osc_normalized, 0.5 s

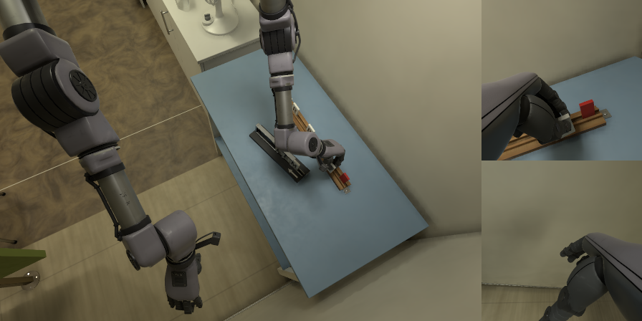R 618 76 210, 0 0 -100, 100 0 0, 96, tips 15 -12 123, 26 105 124, 5 106 125, -16 106 122, -40 102 103. L 256 530 91, 26 23 -94, 50 -86 -8, 2, tips 15 -38 124, 21 -55 125, 5 -55 125, -11 -40 59, -27 -38 55. Base. Camera 571 204 939, -38 -1 -93, 1 100 -1

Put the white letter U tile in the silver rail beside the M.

[0.000, 0.000, 0.000, 0.000, 0.000, 0.000, -1.00, 0.000, 0.000, 0.000, 0.000, 0.000, 0.000, 0.000, 0.000, 0.000, 0.000, 0.000, 0.000, 0.000, 0.000, 0.000, 0.081, -0.512, -0.078, -0.010, 0.002, 0.264, 1.00, 0.000, 0.000, 0.000, 0.000, 0.000, 0.000, 0.000, 0.000, 0.000, 0.000, -0.004, -0.007, -0.001, -0.007, -0.021, 0.000, 0.000, 0.000]
